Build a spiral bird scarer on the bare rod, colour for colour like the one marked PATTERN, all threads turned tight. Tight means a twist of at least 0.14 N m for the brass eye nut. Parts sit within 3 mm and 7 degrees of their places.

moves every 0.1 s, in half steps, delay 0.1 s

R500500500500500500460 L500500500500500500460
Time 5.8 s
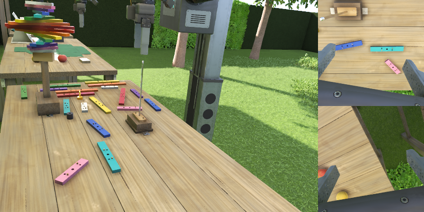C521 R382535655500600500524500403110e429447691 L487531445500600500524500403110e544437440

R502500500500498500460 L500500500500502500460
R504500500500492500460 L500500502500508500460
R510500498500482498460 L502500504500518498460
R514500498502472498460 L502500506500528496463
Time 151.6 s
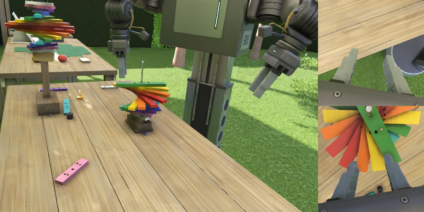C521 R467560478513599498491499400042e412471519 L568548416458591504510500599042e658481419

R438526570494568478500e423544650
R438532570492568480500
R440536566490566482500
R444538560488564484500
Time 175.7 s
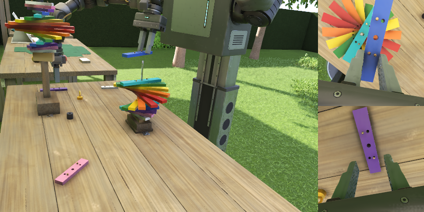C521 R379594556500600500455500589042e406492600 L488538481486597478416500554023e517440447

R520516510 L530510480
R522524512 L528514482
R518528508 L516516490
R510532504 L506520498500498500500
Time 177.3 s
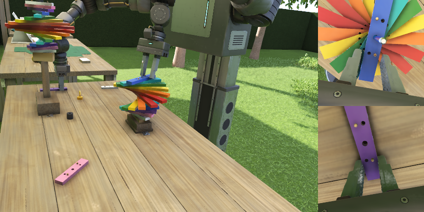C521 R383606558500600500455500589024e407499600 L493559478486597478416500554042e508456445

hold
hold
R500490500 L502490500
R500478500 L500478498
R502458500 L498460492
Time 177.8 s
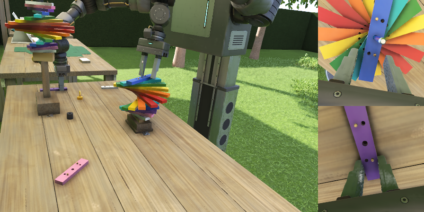C521 R383605558500600500455500589023e407498600 L493559478486597478416500554042e508456445

R506440500 L492450478500498500500
R512416500 L476450446500496500500
R524400500 L460460416500494500500
R542386496500498500500e512442536 L447480390500492500500e550498428
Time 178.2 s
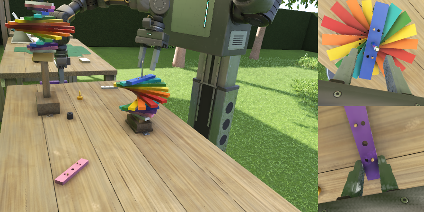C521 R384592558500600500455500589023e408490607 L489549471486597478415500552042e517449437

R562382494 L441500378500492500500e542516432
R578388488502496498500 L439522376500492500500e528534442
R590396482502494498500e512442510 L441538380500492500500e516546452
R598406473502492498500e508432492 L443554386500492502500e504554462
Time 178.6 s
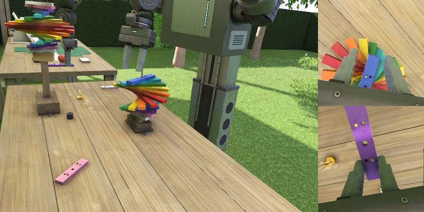C521 R397569556499600500453500588023e411479612 L477550447488597478412500548042e524454425

R604416465500492498500e508422474 L445564390498492502500
R608426453500490498500 L447574394498492502500
R608434441502486498500 L449582398498492502500
R604444427502484498500 L451588404498492502500
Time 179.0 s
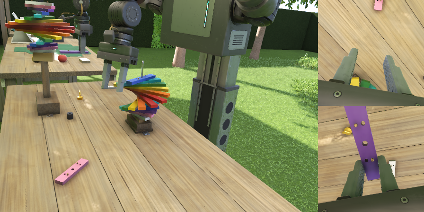C521 R415554550499600499449500586023e412468608 L467561428489597477410500543042e523464421

R600450413500482498500e505434386 L452594408498492502500
R597460405500480496500e513436374 L454596416500492502500
R597466401500476496500 L460592426500494502500e470600518
R601470401500474498500 L468580442498494502500e474590520
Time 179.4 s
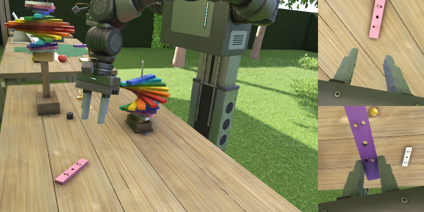C521 R437543532499600500437499578023e413452580 L457581407491597477407500537042e516485422

R603476403500472498500 L476566456e478580522
R605482403500468498500 L482546472498498502500e484558520
R603486401500466498500 L490530486500498500500e488542518
R599492399500464500500 L496516494e494526510
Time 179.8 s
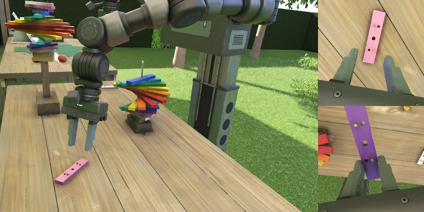C521 R456538512500600501423499563023e422445553 L453593399491597476406500535042e513498426

R595494395498460498500
R587500400498460498500
R576502412498462498500
R564504430498468500500
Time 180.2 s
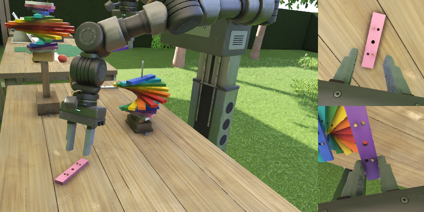C521 R474538492500600501409500540023e436445530 L453594398491597476406500534042e512499426

R552506448498474500500
R538504468500480500500
R524502482500488500500
R510500490
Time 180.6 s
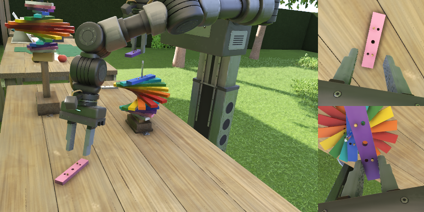C521 R484538482500600501403500524023e443445521 L452594398491597476406500534042e512499426

hold
R500500500
hold
hold
R518506496500498500500 L502510508
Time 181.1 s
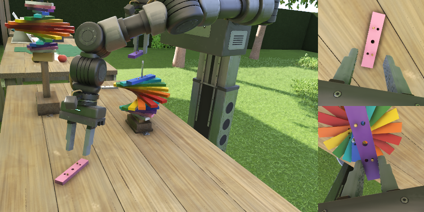C521 R485539481500600500403500523023e444446521 L452594398491597476406500534042e512499426

R532510494 L504522514
R530514494 L504530514
R518516496 L504530508
R506518498 L502530506
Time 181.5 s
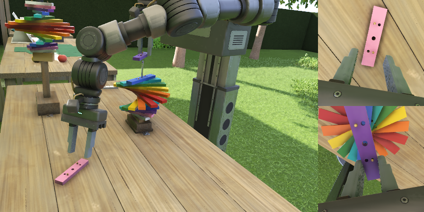C521 R489540480500600500403500522023e446447517 L453598400491597476406500534042e512502427

R500524500e500512492 L500526504
R498542500e498524486 L500522500
R500558502e496538480 L500518500
R502562500e496544478 L500514500
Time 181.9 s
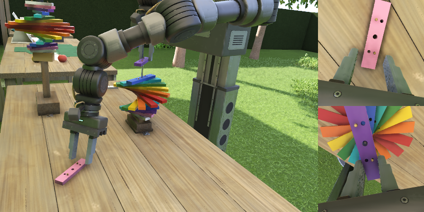C521 R490547480500600500403500522023e446452514 L453604401492597476406500534042e512507428

R500556500e496540480 L500510498
R500538500
R500518500 L500502502
hold
